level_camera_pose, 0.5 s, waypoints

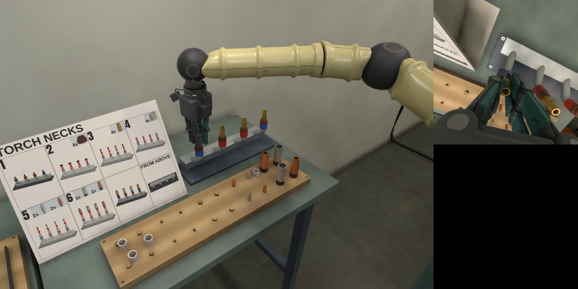R -66 519 763, 0 100 0, 73 0 69, 11. Camera 643, -1 58 81, 100 2 0
R483630441500600500573500569011

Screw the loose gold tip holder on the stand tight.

R484630441500600500600500490000
